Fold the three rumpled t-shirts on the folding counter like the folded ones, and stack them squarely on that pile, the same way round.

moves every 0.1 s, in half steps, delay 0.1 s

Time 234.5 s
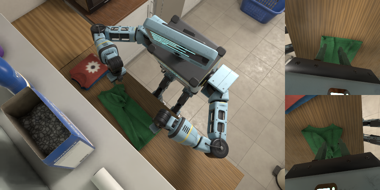C568 R465784390497600497577504564038e436748460 L528788314497600497422495437038e597749281

R494500506503502499505 L507502504502500497505
R499500502 L500500500
R500500500500500500500
R500500500500498500497 L500500500500500500497
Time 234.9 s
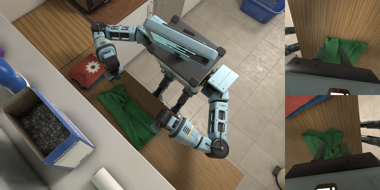C568 R463784392500600500578501563043e436748462 L530788316500600500422500437043e597749281

R500500500500500500500
hold
hold
L499500502500492500500
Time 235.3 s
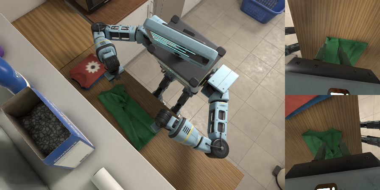C568 R463784393500600500578500563040e436748462 L530788316500600500422500437040e597749281

R503500499500500500496 L498500503500484500500
R504502500 L496500507500476500500
R506502501500500500497 L496502510500470500500
R506502501 L496502510500468500500
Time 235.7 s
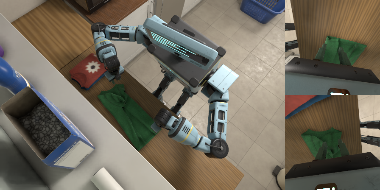C568 R463784392500600500577500563036e436748462 L530788316500600500430500429040e597749281

R506502501500500500497 L496502510500468500500
R506502501 L496502510500468500500
R506504501 L497502508500468500500e496494500
R506504501 L497504508500468500500
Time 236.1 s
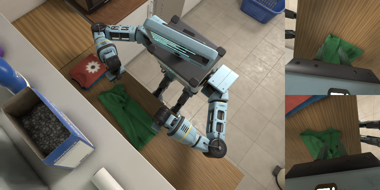C568 R465784393500600500578500563030e436749462 L529788318500600500449500414040e595750281

R506504501500500500495 L497504508500468500500
R506504501 L497504508500466500500
R506506501500500500497 L499504506500466500500
R504508500 L499504506500468500500
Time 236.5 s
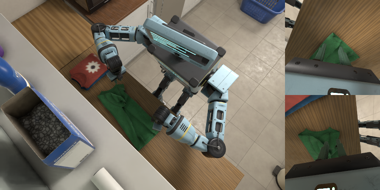C568 R466785393500600500578500563025e436749462 L529789320500600499472500404040e593749281

R504508500 L499506506502468501504
R504508500 L497506505502468501500
R504508500501500498495 L497506505500468500497
R504510500 L499508506500468500500
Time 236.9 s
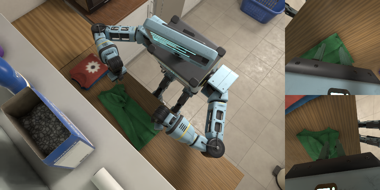C568 R467787393500600500578501563022e436750462 L528790321500600500496500400044e593750282

R504510500 L500508504500468500500
R504510500e501498503 L498508503500466500500
R504512500500500500495 L498508503500468500500
R504512500 L498510503500468500500
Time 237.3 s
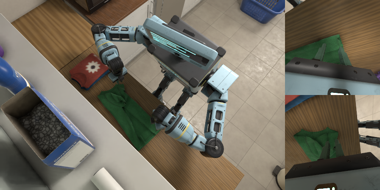C568 R468789393501600500578500563017e436751462 L528792322500600500521500402041e592751282

R504514500 L498510503500468500504
R504514500 L499510502500468500500
R504514500500500500496 L501512503500468500497
R504514500 L501512503500466500500
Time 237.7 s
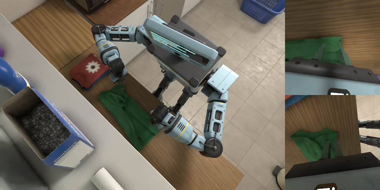C568 R469792394500600500578500563012e437751462 L527794323500600500543500410045e591753282

R504516500 L499512502500468500500e503500499
R504520500 L500516500500476500500
R503528499 L501522498500486500500
R503540499 L500536500500494500500
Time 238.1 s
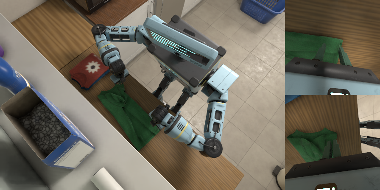C568 R470795394500600500578500563007e437753462 L527797323500600500562500422042e592753282

R503548499 L500544500
R502546501 L500542500
R502534501 L502530501
R500518500 L500516500
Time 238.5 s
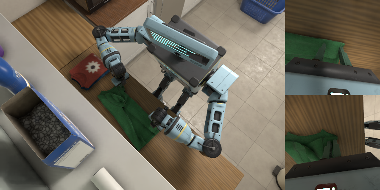C568 R470805394501600500578499563007e438757463 L528805323500600500565500424042e593758283

R500506500500500500497
hold
R500500500500500500508
hold
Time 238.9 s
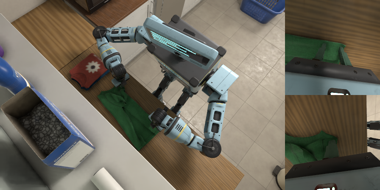C568 R471807394500600500578499563000e438758463 L528807323500600500564500424041e593759283

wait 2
L500502500
R500502500
R500504500 L500504500
R500506500
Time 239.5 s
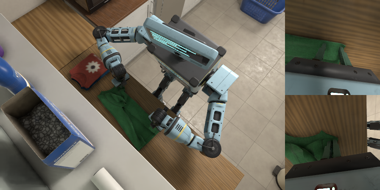C568 R471807394500600500578500563006e438758463 L528807323500600500565500424041e593759283

L500504500
R500504500 L500504500
L499504502500500500490
L498504503500500500490
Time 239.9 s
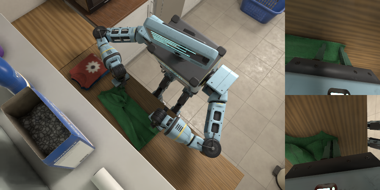C568 R471808394500600500578500563006e438758463 L528807323500600500564500424041e593759283

L498504503500500500494
R500506500 L495504504
L495504504502500501490
R500504500 L497504505
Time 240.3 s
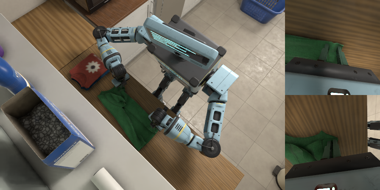C568 R471808394500600500578500563006e438759463 L527808324500600499565500424027e592760283

L497504505501500498494
L496504507
L495504504500500500493
L495504504500500500493
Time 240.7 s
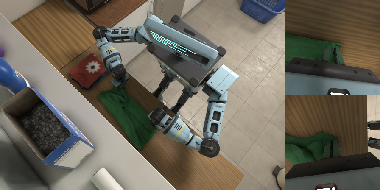C568 R471808394500600500578500563006e438759463 L526808325500600500565500424013e591760284

L497506505
L497506505
L495504504
hold
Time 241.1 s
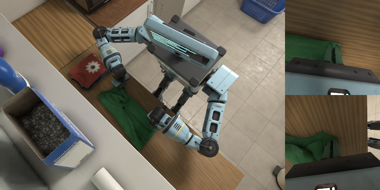C568 R471808394500600500578500563006e438759463 L526807325500600499565499424007e590760284

hold
hold
R498504503
R495504508 L499504502
R492504514
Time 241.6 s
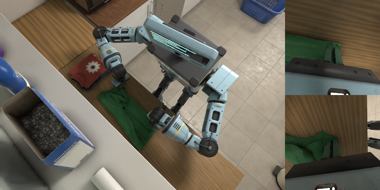C568 R471808394500600500578500563006e438758463 L525807326500600499565499424007e589760284

R490504515
R490504515500500500500
R489504517
R489504517
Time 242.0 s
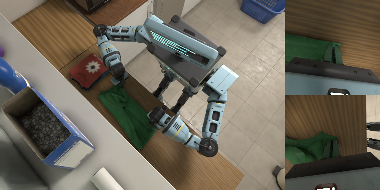C568 R469808396500600500578500563006e438758467 L525807326500600499565499424007e589760284

R490504515
R490504515 L499502502
R490506515
R491504518 L499504502
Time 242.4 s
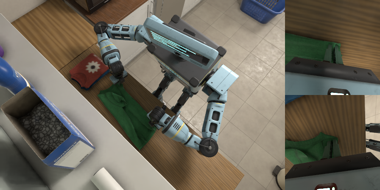C568 R467808399500600499577500563006e439756472 L525807326500600500565499424007e589760284

R491504518
R492506514
hold
R498504503
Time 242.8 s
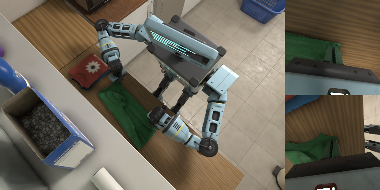C568 R465808402500600499577500563006e440755476 L525807326500600500565500424007e589760284

hold
hold
R499482502
R498460499500498500504
R494446494500492500500 L500504500499500502500
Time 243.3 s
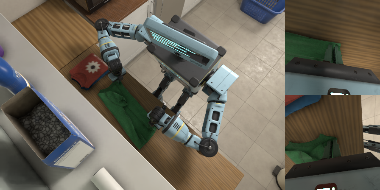C568 R465805403500600500577500563007e440755476 L525807326500600500565499424007e589760284

R492444486501486503504 L500504500498500503500
R490452470501478503500 L500504500498500503500
R491462457499472502503 L500504500497500505500
R492468445498468503500 L500502500496500507500
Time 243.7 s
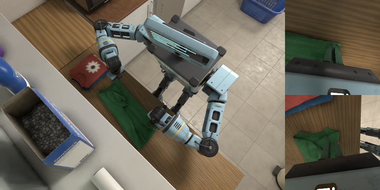C568 R463794398499600499569501573017e439752471 L525807326498600498565499424007e590760284

R493470432500468504504 L500502500496500507500
R493474420500468504500 L500502500494500506500
R493478416498468503504 L500502500494500506500
R497482414498468503500e496478420 L499502502495500504500
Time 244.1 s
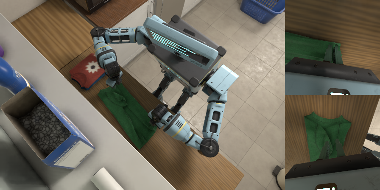C568 R462788383497600498549503587025e436752456 L525807326494600494565499424007e591760284

R499484410497466505503e499466419 L499502502497500505500
R503488412497468505500 L500500500496500507500
R506492414498468503503 L501500498494500506500
R510496419498468503500 L500502500495500504500
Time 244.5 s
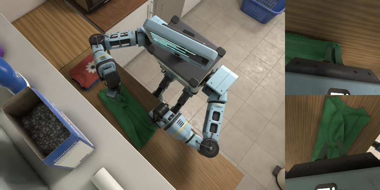C568 R463785364495600496526505596031e436747438 L525807326490599490565499424007e591760284

R514500424499468506500 L498502499498500503500
R520502426499468506500
R526502424499468506504 L500502500499500502500
R531504420500468504500e531488427
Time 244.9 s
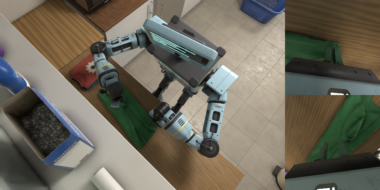C568 R466784348493600494502506600035e440746422 L525807326488599488565499424007e591760284

R534506415500468504500
R537506414499468506500
R540510417500468507503
R543508419501468506500
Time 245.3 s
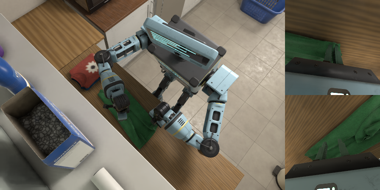C568 R474786330491599492478506597038e448745406 L525807326488598488565499424007e591760284

R546512418500468504500
R546516423499468506500
R544516426499468506503
R542516432500468504500
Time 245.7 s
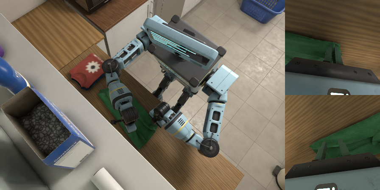C568 R484788313489599490455503589041e461744391 L525807326488598488565499424007e591760284

R542518439500468504500
R540528452500474504500
R535538458498482503500
R526546469499492502500e534514479
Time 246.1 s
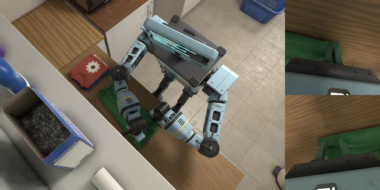C568 R493793301488599488437501578041e473745381 L525807326488598488565499424007e591760284

R517544480500498500504
R508526491
hold
R500502500499500502497
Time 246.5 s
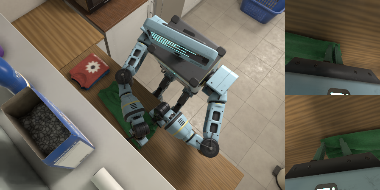C568 R497800297488599488435501576045e479748377 L525807326487598488565499424007e591760284

hold
hold
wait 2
R500510500
R503522499
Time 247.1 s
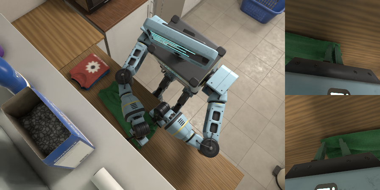C568 R497801297487598488435501576042e479748377 L525807326487598488565499424007e591760284

R504528500
R504526500
R503516502
hold
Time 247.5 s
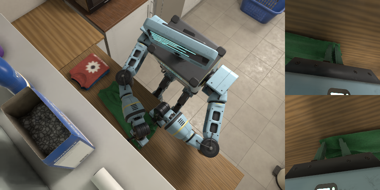C568 R497806297487598488435501576042e480751377 L525807326487598488565499424007e591760284

hold
hold
R498502499
R498504499
R499506497
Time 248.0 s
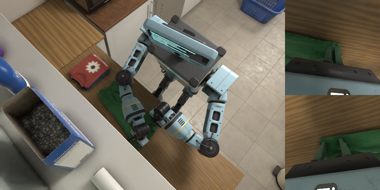C568 R497807298487598488435501576042e480751377 L525807326487598488565499424007e591760284

R499506497
R500506500
hold
R497506501501500498490
R496506502501500498490
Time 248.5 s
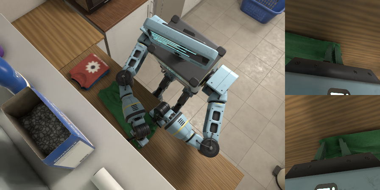C568 R497807297487598488435501576042e480752377 L525807326487598488565499424007e591760284

R496504502500500500490
R496506502
R495506504500500500490
R494506506500500500490
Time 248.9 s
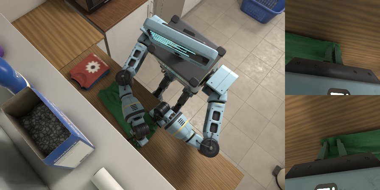C568 R497807298487598488435501576028e479752378 L525807326487598488565499424007e591760284

R495506504498500499493
R495506504
R497506505500500500495
R494506506
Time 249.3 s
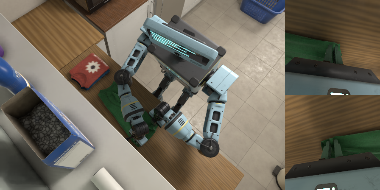C568 R496807299488598487435502576012e477752379 L525807326487598488565499424007e591760284

R494506506
R494506506
hold
hold
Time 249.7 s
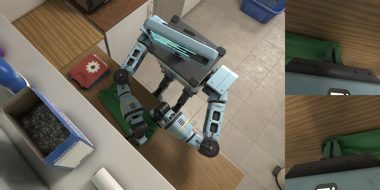C568 R495807300488598487435502576007e476752379 L525807326487598488565499424007e591760284

hold
hold
R493494507 L495492504
R488480516 L490480513
R482462522501500498500 L482464522
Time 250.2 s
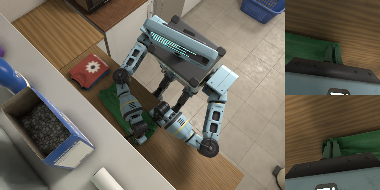C568 R495806301488598487435502576006e475752380 L525805327488598488565499424006e590760284

R478450528 L476452527501500498490
R475446532 L477446530e451460510
R474446534 L475448532e454442509
R475444532501500498500 L475448532499500497500
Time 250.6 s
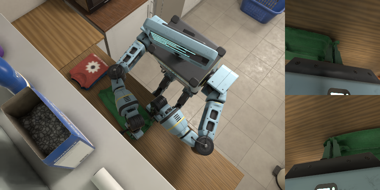C568 R490796307488598487435502576006e468748384 L520795332488599488565499424005e582755285

R475442532499500497500 L474446531e453440518
R473448535499500497500 L475448532499500497500e457432520
R473450535498500496500 L475450532497500498500
R478460528 L478460528e465450523
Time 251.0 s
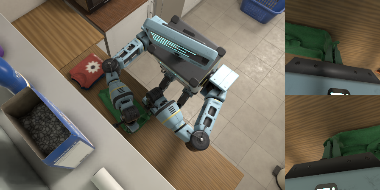C568 R484784314490599487435504576006e461743390 L514784339490599487565497424005e572741289

R484474518 L485470521e479450518
R493486507 L494484510501500498500
L499494502
hold
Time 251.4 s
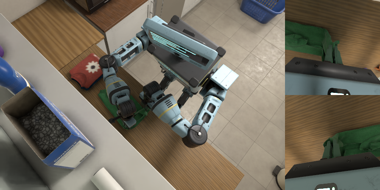C568 R481778317491599486435505576006e457740395 L512779343491599487565496424005e567732292

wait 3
R500500500
hold
hold
B500497500
B499492500
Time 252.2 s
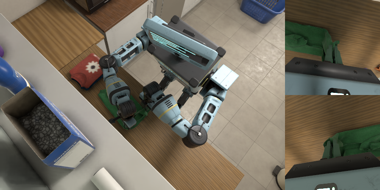C568 R481779317491599486435505576006e457740394 L512779343491599487565496424005e567732292

B498487500
B498481500
B497476500
B496471500
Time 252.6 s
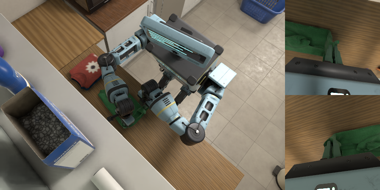C568 R478779321491599486435504576006e454740399 L509779347491599487565496424005e564732296

B496468500
B496466500
B496465500
B496464500
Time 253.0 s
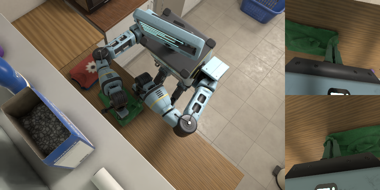C568 R469779332491599486435505576006e445740409 L500779357491599487565496424005e555732307

B496464500
B496466499
B496469499
B496473500
